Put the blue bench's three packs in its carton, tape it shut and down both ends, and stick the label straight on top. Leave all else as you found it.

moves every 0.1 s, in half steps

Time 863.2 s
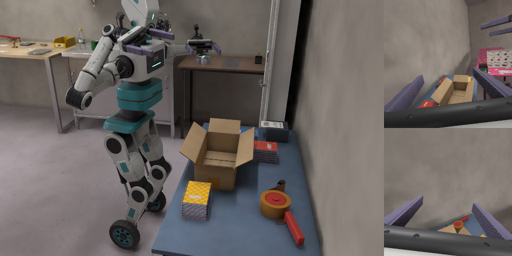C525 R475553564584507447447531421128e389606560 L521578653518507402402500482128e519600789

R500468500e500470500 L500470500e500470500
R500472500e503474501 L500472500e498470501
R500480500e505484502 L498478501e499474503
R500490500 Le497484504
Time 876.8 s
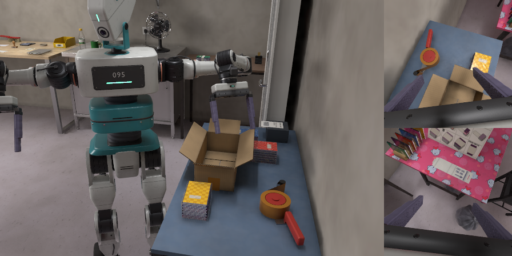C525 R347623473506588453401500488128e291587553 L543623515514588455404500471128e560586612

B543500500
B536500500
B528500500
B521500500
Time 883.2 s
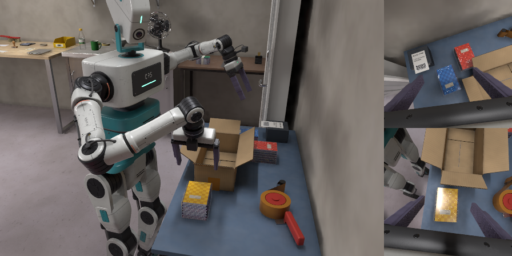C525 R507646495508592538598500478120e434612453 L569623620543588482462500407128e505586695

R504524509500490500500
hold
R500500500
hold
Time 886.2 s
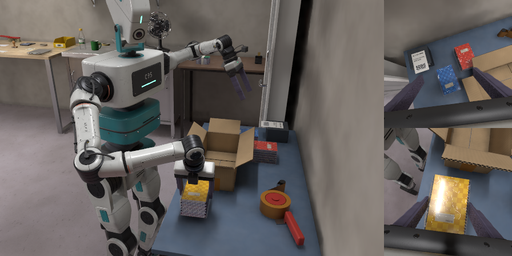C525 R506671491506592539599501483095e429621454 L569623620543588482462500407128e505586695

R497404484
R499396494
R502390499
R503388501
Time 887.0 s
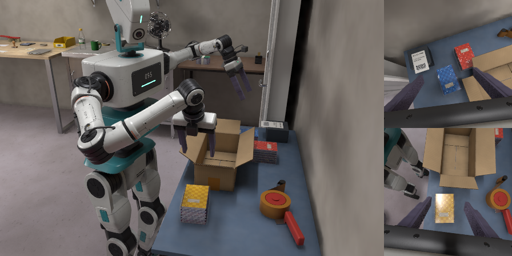C525 R508631494511592537596500473085e436602450 L569623621543588482462500407128e505586695

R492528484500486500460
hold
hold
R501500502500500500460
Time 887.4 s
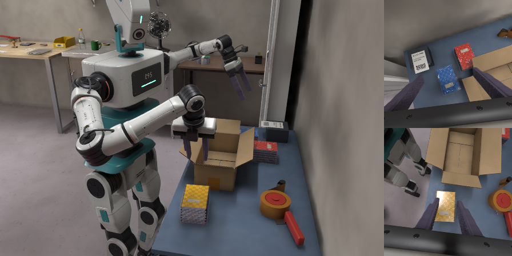C525 R507635491508592538598500479045e435604450 L569623620543588482462500407128e505586695

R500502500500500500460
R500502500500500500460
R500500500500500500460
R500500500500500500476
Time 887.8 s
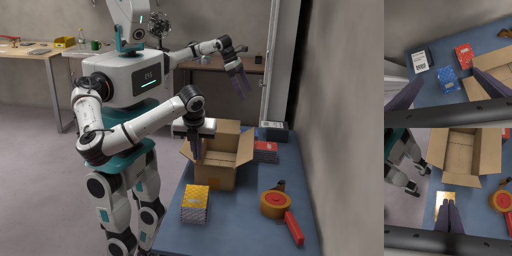C525 R507635491508592538598500479000e435604450 L569623620543588482462500407128e505586695

hold
R499506498500500500540
R499520498500496500540
R498536496500492500540
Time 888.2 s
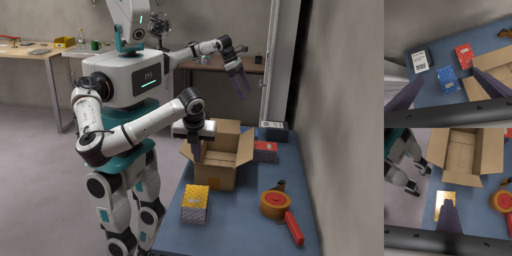C525 R507638491508592538598500481000e434604450 L569623620543588482462500407128e505586695

R497552495500490500540
R497556493500490500540
R497544495500492500540
R500528496500496500540
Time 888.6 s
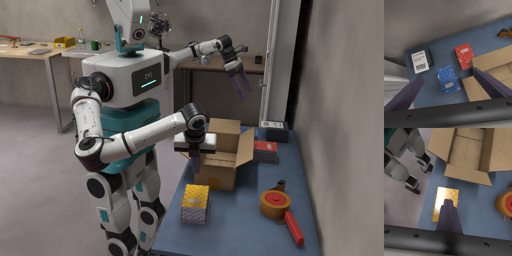C525 R506648490505592539599500487008e432609451 L569623620543588482462500408128e505586695

R499512498500498500540
R500502500500500500540
R500500500500500500540
R500500500500500500540
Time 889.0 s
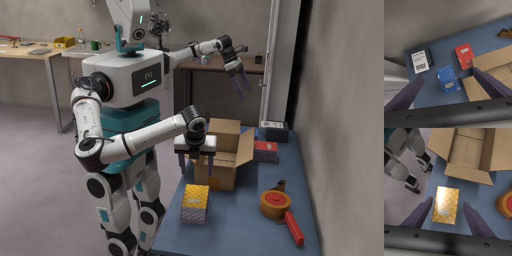C525 R506649490505592539599500488090e432609451 L569623620543588482462500407128e505586695

R500500500500500500540
R500500500500500500521
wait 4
R500502500
hold
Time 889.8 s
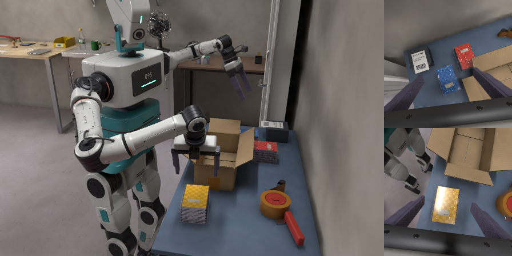C525 R506649490505592539599500488120e432609451 L569623620543588482462500407128e505586695

hold
hold
R500522500
R501544502
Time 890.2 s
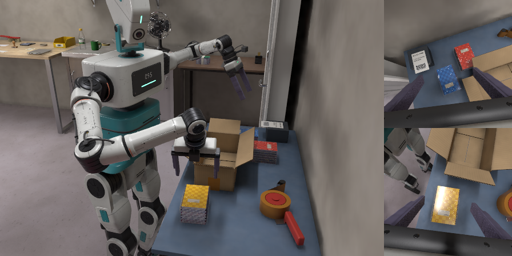C525 R506653490504592539599500488120e432610451 L569623620543588482462500407128e505586695

R501558502
R501564502500502500500
R500564500
R500562500
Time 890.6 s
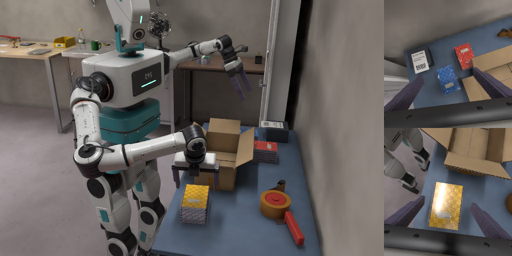C525 R506666490505592539599501487120e430615452 L569623620543588482462500408128e505586695

R500558500
R500552500
R502546499
R501540502
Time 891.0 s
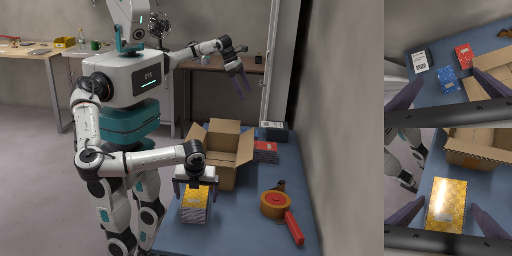C525 R506677490505592539599500487120e429619454 L569623620543588482462500407128e505586695

R500522500
hold
R500500500
hold
R500500500500500500460
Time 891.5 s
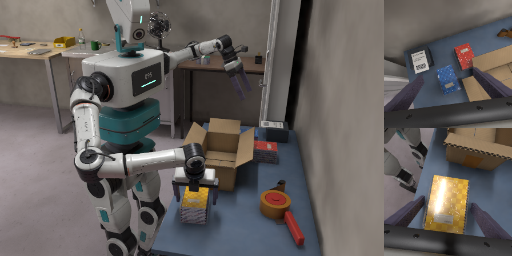C525 R506679490505592539599500487120e429620454 L569623620543588482462500407128e505586695

R500500500500500500460
R500498500500500500460
R500498500500500500460
R500498500500500500490
R500498500500500500490
R500494500500500500490
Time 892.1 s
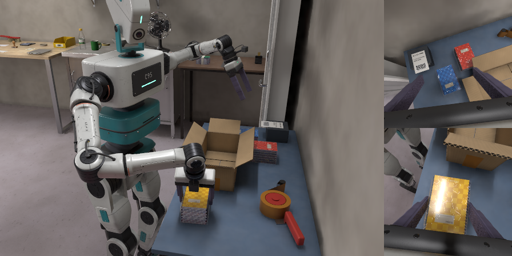C525 R506679490505592539599500487095e429620454 L569623620543588482462500407128e505586695

R500474500
R502448499
R502420499
R500398500
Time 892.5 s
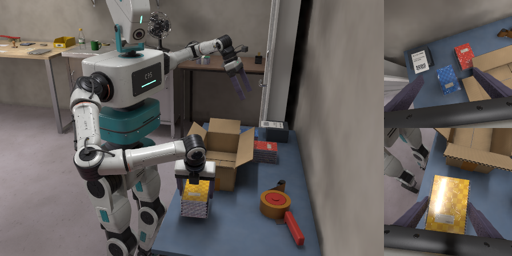C525 R506670490505592539599500487095e429617453 L569623620543588482462500407128e505586695

R500390500
R501388502
R501390502500502500500
R503392505500504500500
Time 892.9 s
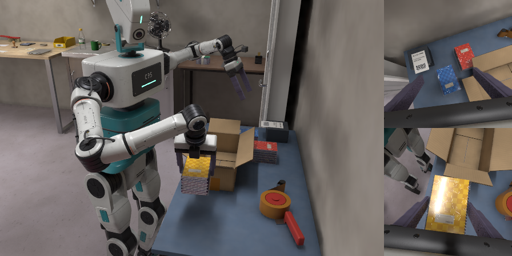C525 R506646490505592538599500486095e433608451 L569623620543588482462500407128e505586695

R509408518500514500500e515452495
R515428531502526499500e511456495
R518458538502534499500e506478499
R519484540500536500500e507492501
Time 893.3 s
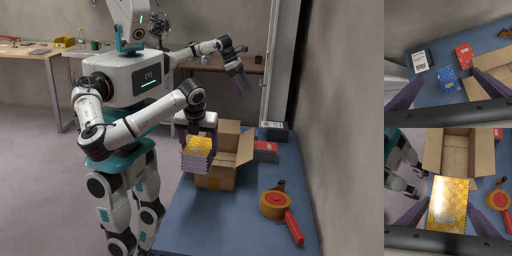C525 R509631496512592537595500469095e436600450 L569623620543588482462500407128e505586695

R522494541500536500500e508500503
R520496541502536499500
R519498540502536499500
R519498540500536500500
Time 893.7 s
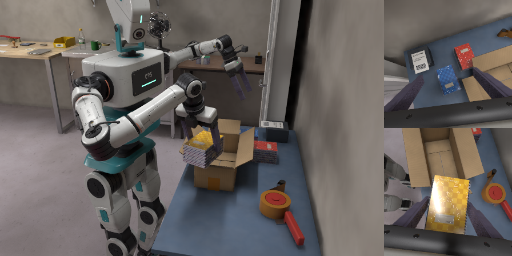C525 R514630505522592532583500444095e439600451 L569623620543588482462500407128e505586695

R519496540500538500500
R519496540502538499500
R519496540502536499500
R517496541500536500500
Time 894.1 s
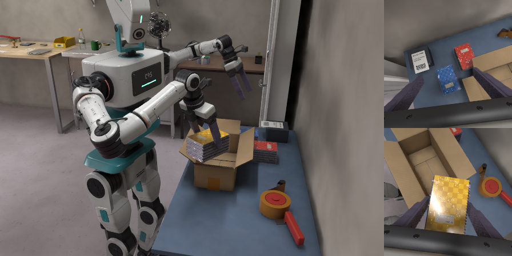C525 R518630514530592525563500423095e445599454 L569623620543588482462500407128e505586695

R516496539500536500500
R516496539500536500500
R518496538502536499500
R519496540501536497500
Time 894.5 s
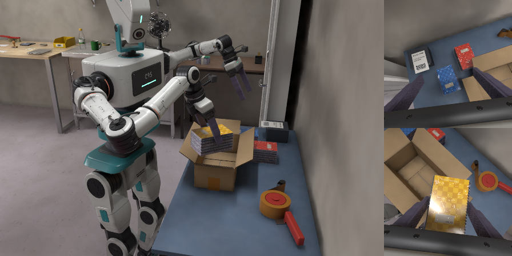C525 R522630522535592515539500408095e454598459 L569623620543588482462500407128e505586695

R516498539500536500500
R515496540500536500500
R516496539502536499500
R516496539502536499500
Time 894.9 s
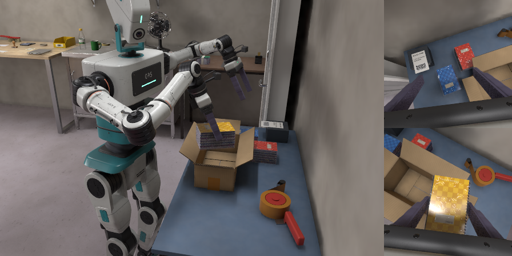C525 R526630531538592505512500401095e464595467 L569623620543588482462500407128e505586695

R514498538500536500500e541468545
R514502538499536498500e539462545
R514522533501532497500e531488541
R510546526502524499500
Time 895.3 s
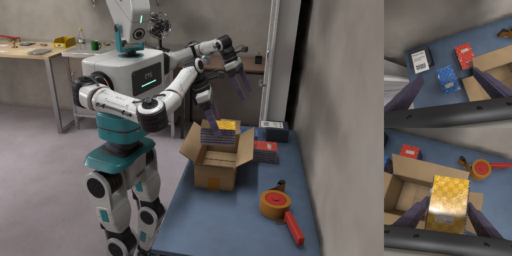C525 R529633539539592494485500401095e473591477 L569623621543588482462500407128e505586695

R504556513502514499500
R500548504
R497526499500500500500
R497506499
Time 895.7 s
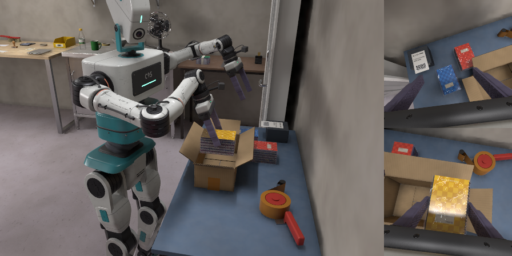C525 R530643540538592492479500402095e473596479 L569623620543588482462500408128e505586695

R498498501
hold
R500500500
R499516498
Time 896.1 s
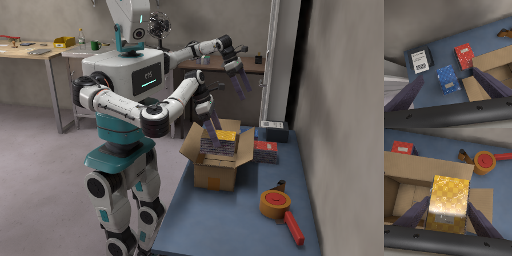C525 R530644540538592492479500402095e473596479 L569623620543588482462500407128e505586695

R498534496
R498552496
R497562499
R497566499
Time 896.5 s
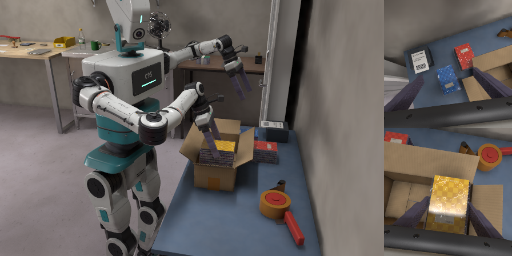C525 R530657540538592492479500402095e472602478 L569623620543588482462500407128e505586695

R497566499
R500568500
R500566500
R498552501
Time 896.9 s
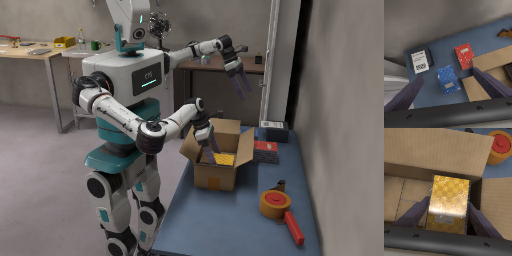C525 R530672540538592492479500402095e470610478 L569623620543588482462500407128e505586695

R497536499
R500524500
R500518500
R498508501
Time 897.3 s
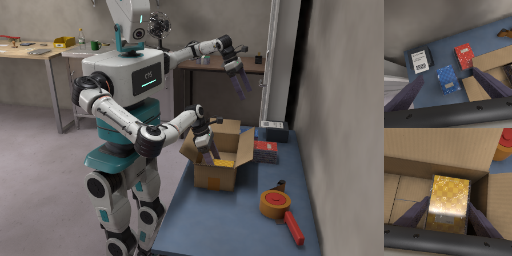C525 R530678540538592492479500402095e468613479 L569623620543588482462500407128e505586695

hold
R498498501
hold
R500500500500500500514 L500500500500500500492
R500500500500500500508
hold
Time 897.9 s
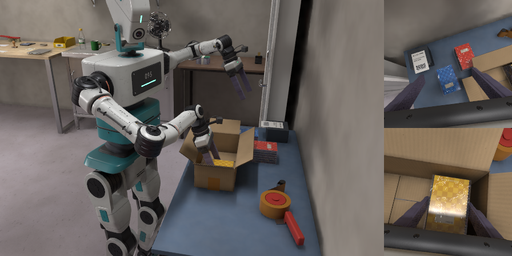C525 R530678540538592492479500402105e468613479 L569623620543588482462500408120e505586695

hold
hold
hold
R500498500 L500502500
R500478500 L504516503502496504500
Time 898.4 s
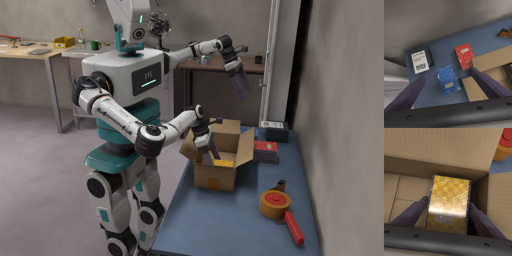C525 R530678540538592492479500402103e468613479 L569623620543588482462500408120e505586695

R500454500 L509534505503490510500
R500438500 L513558505504486513500
R500428500 L516576506506484517500
R500414500 L516580506505482520500
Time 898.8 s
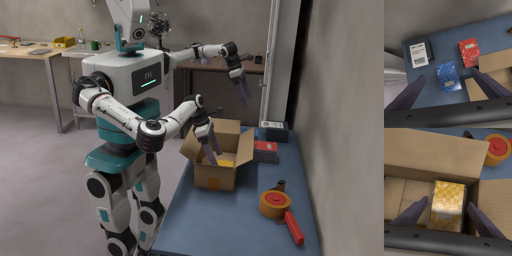C525 R530665540539592492479500402103e470607478 L571635621536593489471500404120e510587692

R500402500 L516576506504482518500
R497398495 L512560506504486513500
R490402485500502500500 L508540503504492509500
R477420458500506500500 L504520503502496504500
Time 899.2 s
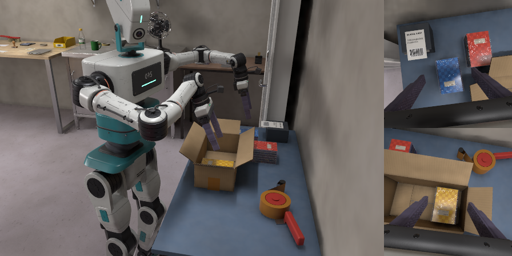C525 R529643538539592492479500402103e472597477 L574648623526597495481500402120e515590688

R465442432498508501500e463450447
R455468415497508499500e442452430 L500498500
R451486408499510498500e428478428
R451494406499512498500e422498433
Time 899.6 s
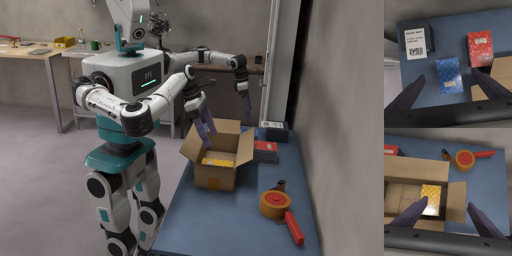C525 R520634521539591489473500404103e460589463 L574649623526597495482500402120e515590688

R449496407499510498500
R449496407497510499500
R451494406498510501500
R451494406500510500500
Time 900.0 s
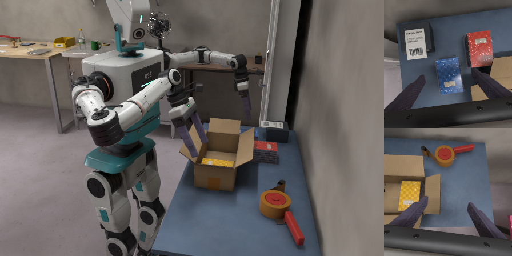C525 R508633500540591485466500406103e440590451 L574649623526597495482500402120e515590688

R449494407499510498500
R448494405497510499500
R451494406497510499500
R451494406499512498500
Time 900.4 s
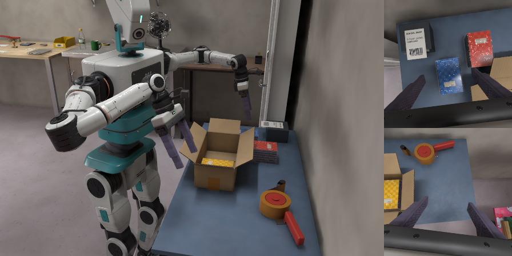C525 R497632480540590482459500409103e415590445 L574649623526597495482500402120e515590688

R449494407499512498500
R449494407497510499500
R451494406497510499500
R451492406499510498500
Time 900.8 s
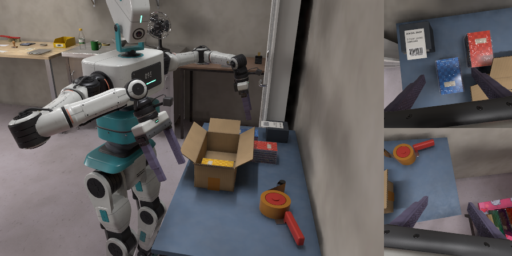C525 R486630459540589478452500412103e392588446 L574649623526597495482500402120e515590688

R451494411499510498500
R461494428499508498500
R473496449497506499500
R484498472
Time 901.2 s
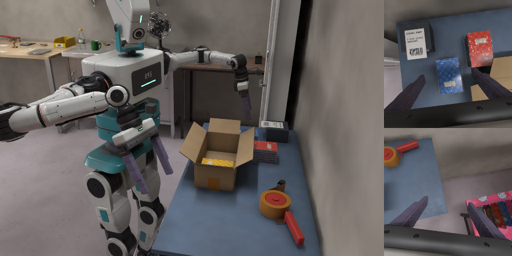C525 R477629443540588475447500415103e378586451 L574649623526597495482500402120e515590688

hold
hold
hold
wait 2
L500502500
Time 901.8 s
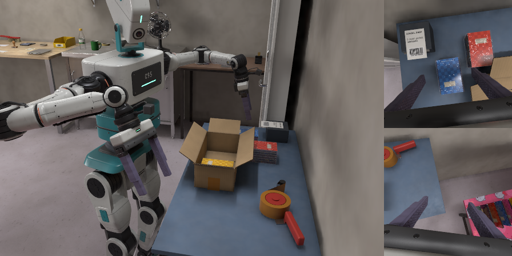C525 R476629442539588474446499416103e377586451 L574649623526597495482500402120e515590688

hold
L500502500
hold
hold
L500522500
